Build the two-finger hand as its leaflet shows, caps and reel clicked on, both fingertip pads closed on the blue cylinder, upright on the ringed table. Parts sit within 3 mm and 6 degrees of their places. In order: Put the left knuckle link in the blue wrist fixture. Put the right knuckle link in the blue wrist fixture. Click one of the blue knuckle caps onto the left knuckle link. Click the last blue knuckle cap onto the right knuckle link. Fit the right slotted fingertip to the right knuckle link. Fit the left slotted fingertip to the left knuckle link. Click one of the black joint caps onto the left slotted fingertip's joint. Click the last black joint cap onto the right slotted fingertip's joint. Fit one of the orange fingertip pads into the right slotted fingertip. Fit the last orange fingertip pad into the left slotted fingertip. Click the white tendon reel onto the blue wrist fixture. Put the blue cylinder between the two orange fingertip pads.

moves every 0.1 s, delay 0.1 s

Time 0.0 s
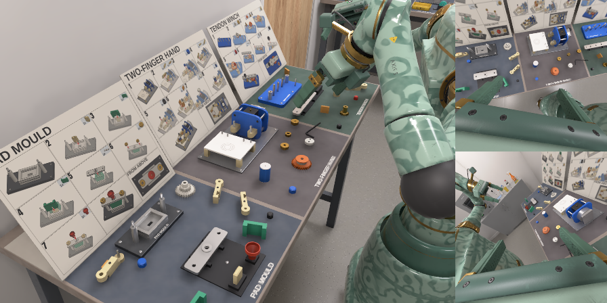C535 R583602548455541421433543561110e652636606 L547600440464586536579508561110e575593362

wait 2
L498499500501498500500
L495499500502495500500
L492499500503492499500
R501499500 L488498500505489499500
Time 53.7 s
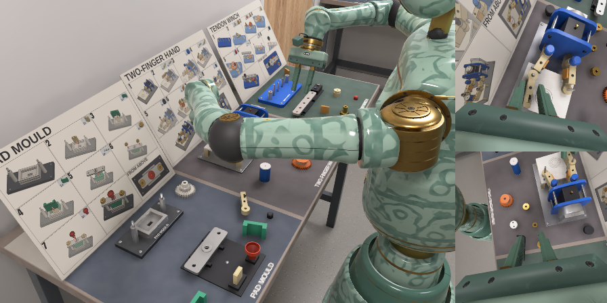C535 R555646538478589459412500548030e637597581 L492665504517587547595499468028e501604408

L512492457499492500500
L514497453498491500500
L514499452498491500500
L514500452498491500500
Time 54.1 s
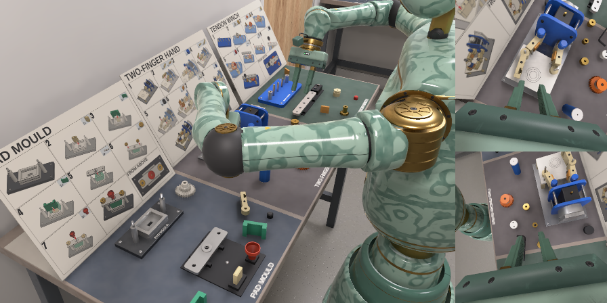C535 R555646538478589459412500548030e637597581 L497661485510588547598500480028e501600387

L514501452498491500500
L515500451498490500500
L515500451498490499500
L514500451498491499500
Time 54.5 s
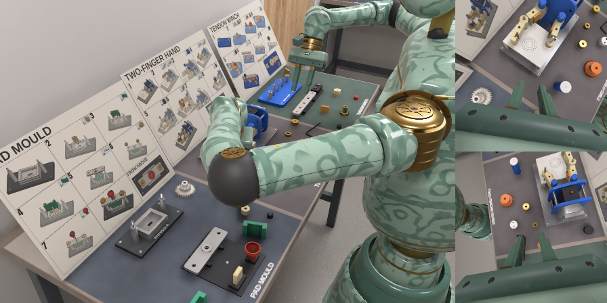C535 R555646538478589459412500548030e637597581 L504661465502589546600500495028e506599366

L513500454497491500500
L513502458497491500500
L509510470498494499500
L505519483
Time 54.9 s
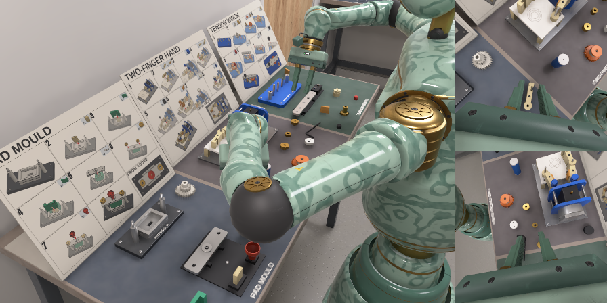C535 R555645538478589459412500548030e637597581 L509662446497590543600500508028e515599351

L502520493
L501516498500499500500
L501510499
L501505500
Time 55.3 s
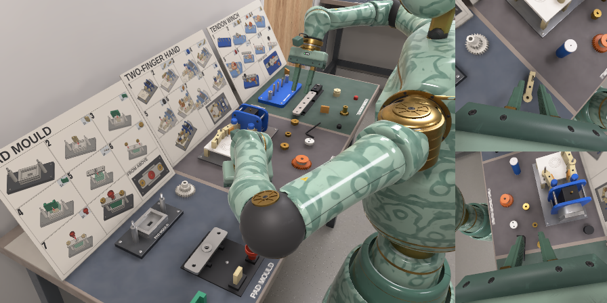C535 R555646538478589459412500548030e637597581 L510670443497590543599499510028e516601350

L500502500
hold
hold
L501509500500501500500
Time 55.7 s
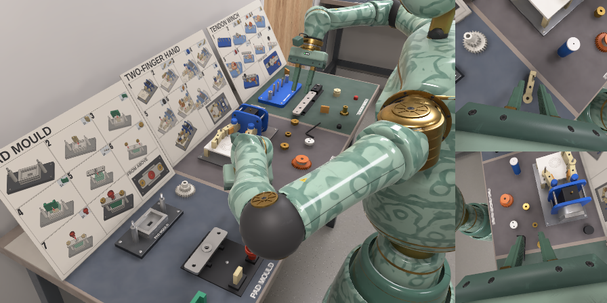C535 R555646538478589459412500548030e637597581 L510671443497590543600499510028e516602351

L501517500e497502504
L501518500
L500514500501500501500
L501510499
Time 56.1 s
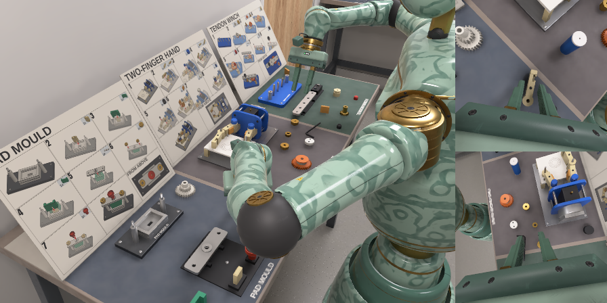C535 R555646538478589460412500548030e637597581 L510677443497590543600499509028e515603352

L500506500500501501500
L500503500
L500501500500500500500
hold
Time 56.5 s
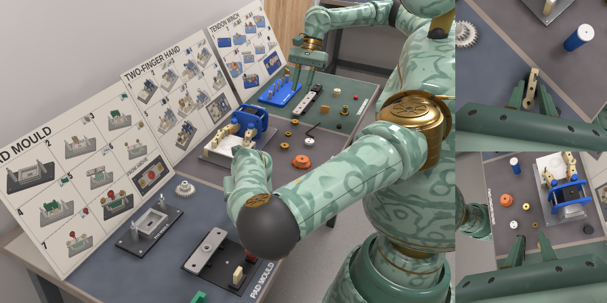C535 R555646538478589459412500548030e637597581 L510680443496590543600500508028e515604353

hold
L500499500500500500472
hold
hold
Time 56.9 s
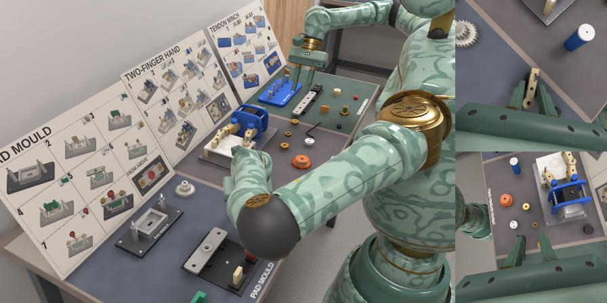C535 R555646538478589459412500548030e637597581 L510680443496590543600500509013e515604353

hold
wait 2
L501486500
L501472499
L501465499
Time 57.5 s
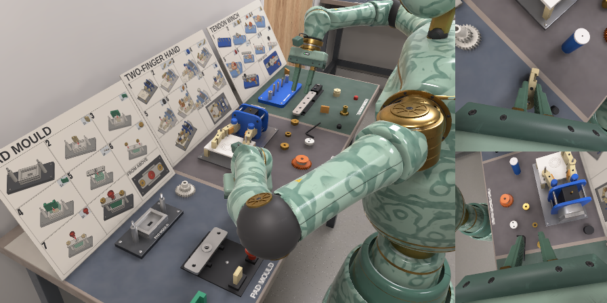C535 R555646538478589459412500548030e637597581 L510674443496590544600500509013e515602351

L500464499
L500468500
L500475500
L501483500
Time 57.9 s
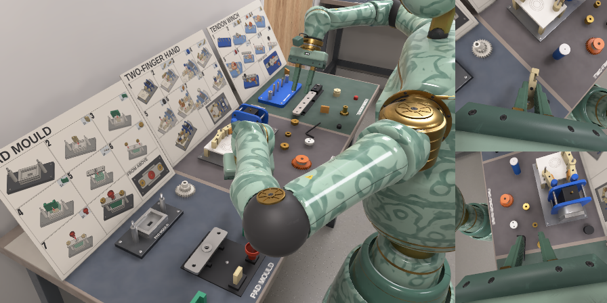C535 R555646538478589459412500548030e637597581 L510660443496590544600500508013e517598349

L500489500
hold
hold
hold
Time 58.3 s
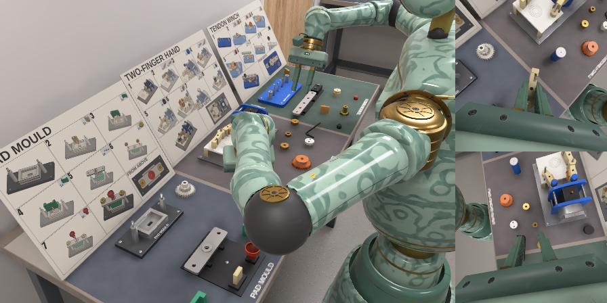C535 R555646538478589459412500548030e637597581 L510657443497590544600500508013e517597349

hold
L501499500 B500499500
B500493500
B501483500
B501471500
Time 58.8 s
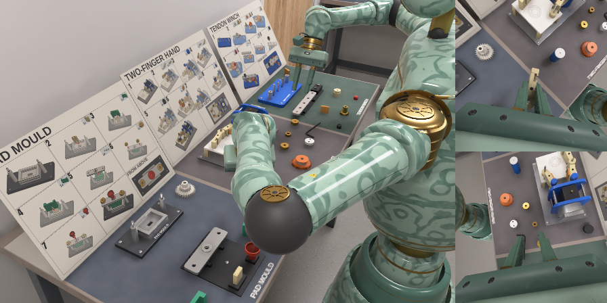C535 R556645541478589460412500548030e638597584 L512657446497590544600500508013e519597352

B501460500
B502453501
B502449501
B502446501
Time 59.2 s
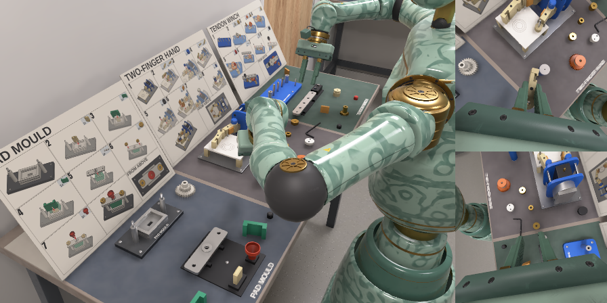C535 R565645559478589460412500548030e647597602 L521657464497590544600500509013e528597369

B502450500
B501455500
B501462500
B501473500
